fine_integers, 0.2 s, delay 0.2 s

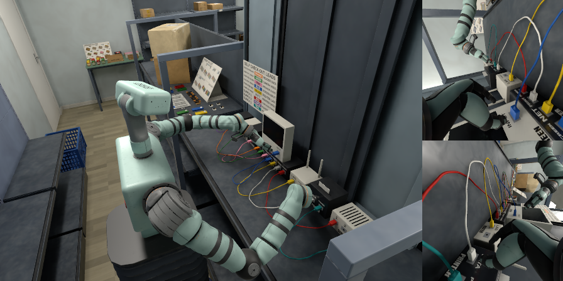R 581 -160 89, 70 1 -71, -1 100 0, 14, tips 12 20 105, 13 58 105, 5 36 62. L 579 115 168, 77 0 -64, 0 100 0, 18, tips 13 -18 105, 13 -61 105, 5 -36 62. Base. Camera -13 -774 882, 27 80 -53, 93 -36 -7
58147,-15960,8862,-91,23627,68,1429,1233,2034,10468,1292,5808,10506,503,3637,6211,57904,11514,16790,-45,22667,15,1755,1296,-1826,10477,1297,-6050,10501,537,-3630,6249,0,0,0

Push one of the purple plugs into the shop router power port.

58189,-15848,8976,-76,23581,26,1466,1248,2029,10473,1289,5799,10534,514,3596,6203,57897,11493,16768,-42,22666,19,1734,1302,-1828,10482,1254,-6050,10498,523,-3667,6188,5,5,1
